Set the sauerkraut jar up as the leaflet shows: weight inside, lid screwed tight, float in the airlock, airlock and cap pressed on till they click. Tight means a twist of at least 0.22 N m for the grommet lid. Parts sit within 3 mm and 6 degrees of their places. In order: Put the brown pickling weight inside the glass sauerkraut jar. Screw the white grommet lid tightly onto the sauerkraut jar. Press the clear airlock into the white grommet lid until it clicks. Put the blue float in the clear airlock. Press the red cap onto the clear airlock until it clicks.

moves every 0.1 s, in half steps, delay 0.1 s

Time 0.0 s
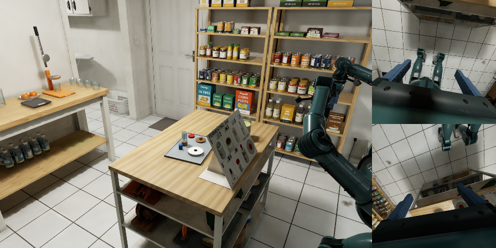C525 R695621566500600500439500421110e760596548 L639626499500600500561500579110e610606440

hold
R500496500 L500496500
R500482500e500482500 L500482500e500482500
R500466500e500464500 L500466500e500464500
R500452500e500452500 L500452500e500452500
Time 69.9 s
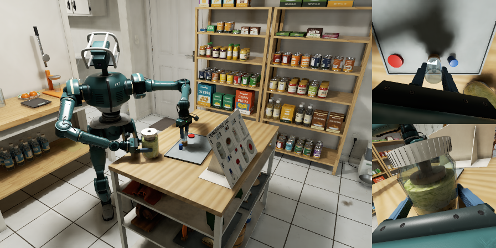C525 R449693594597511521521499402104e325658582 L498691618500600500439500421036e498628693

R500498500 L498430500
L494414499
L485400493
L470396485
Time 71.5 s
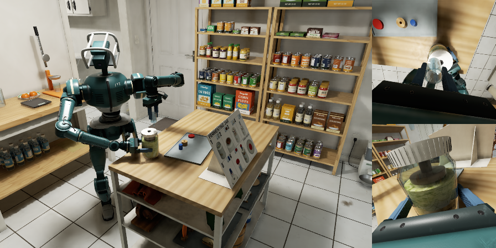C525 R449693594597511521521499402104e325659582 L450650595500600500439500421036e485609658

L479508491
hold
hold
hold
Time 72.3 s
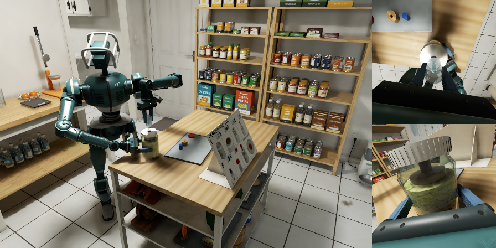C525 R449693594597511521521499402104e325659582 L447653593500600499439500421036e485610656

L500528500
L500528502
L500526500
L500526500
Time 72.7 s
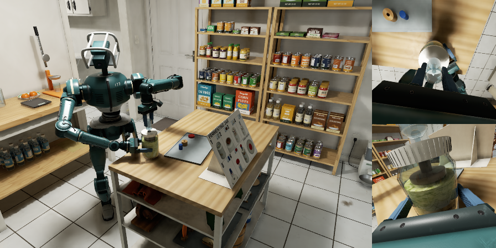C525 R449693594597511521521499402104e325659582 L447659593500600500439500421036e486613656

L500522500
L500520500
hold
L500516500
L500512500
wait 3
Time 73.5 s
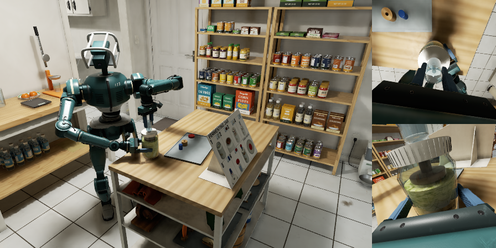C525 R449693594597511521521499402104e325659582 L447660593501600499439500421036e486613656

L500502498500500500515
L503504497502500502518
hold
hold
L500506498
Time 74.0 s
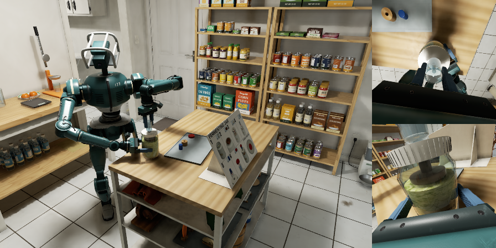C525 R449693594597511521521500402104e325659582 L447660593500600500439500421038e486614656

hold
hold
L500494500
L500478500
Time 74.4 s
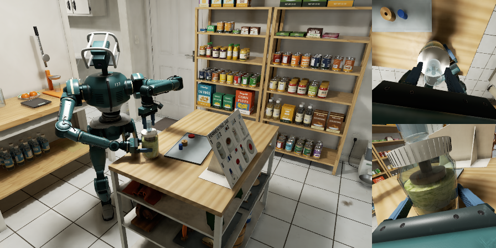C525 R449693594597511521521499402104e325659582 L447661592499600500439500421054e486614656

L502458500498498500500
L509438504500492500500
L523434507500480500503
L550478513500458500500
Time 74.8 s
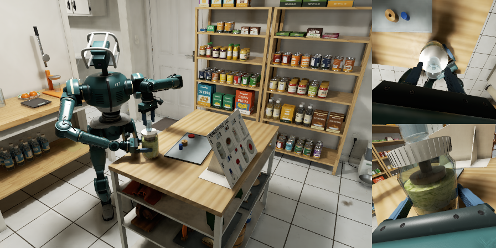C525 R449693594597511521521499402104e325659582 L448651593499600500442500419055e485609657

L575532521500440500493
L589568526502430500500
L589574526500428498495
L587574525500430498500e525526553
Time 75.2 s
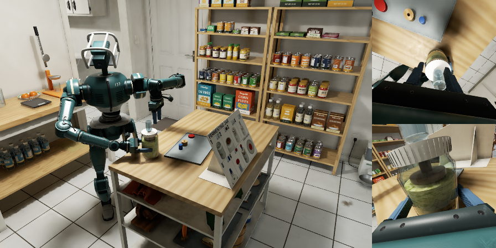C525 R449693594597511521521499402104e325659582 L464658597499600500482500402048e491615667

L587574525500432500500
L585576523500434500500
L579580522500442500500
L569580519500456500500
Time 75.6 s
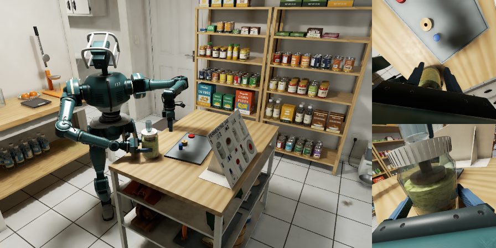C525 R449693594597511521521499402104e325659582 L481673602500600500530500404048e495621676

L558576517500470500503
L538560513500484498500
L523542507500494498495
L510520502
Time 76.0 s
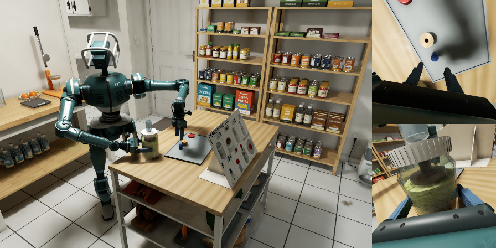C525 R449693594597511521521499402104e325659582 L492688605500600500547500412051e496626679

L504508501
hold
hold
hold
hold
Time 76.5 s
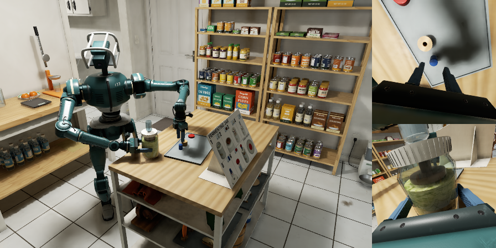C525 R449693594597511521521499402104e325659582 L493689605500600500547500412046e496626679

L498512500
L498524500
L498536502
L498538500
L498534500
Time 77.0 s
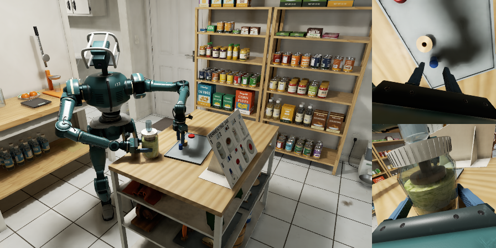C525 R449693594597511521521499402104e325659582 L492695605500600500547500412046e496628678

L500524500
L500512500
hold
L500500500
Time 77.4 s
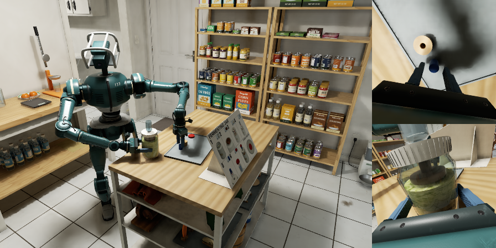C525 R449693594597511521521499402104e325659582 L492699605500600500547500412046e496630678

L500500502498500500460
L500500502498500500460
L500500500500500500460
L500498500500500500467
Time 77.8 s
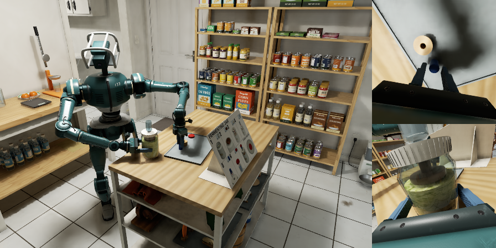C525 R449693594597511521521499402104e325659582 L492699605500600499547499412028e496630678

hold
hold
hold
hold
L500480500
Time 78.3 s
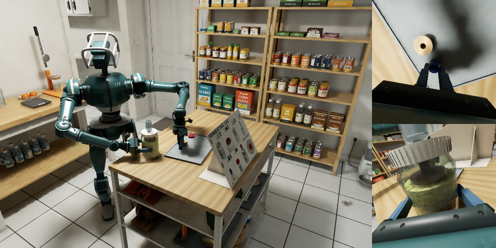C525 R449693594597511521521499402104e325659582 L492699605500600500547499412023e496630678

L500456500e500480502
L496428499500502500500e501470506
L494410499500506500500
L485398495502516500500
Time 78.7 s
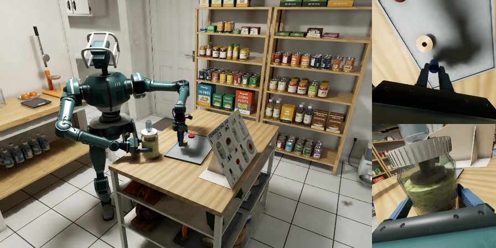C525 R449693594597511521521499402104e325658582 L492689605500600499546499411023e496625680

L475392492502528500500
L459392489502542500500
L450398487500552500500
L442400485500558500500
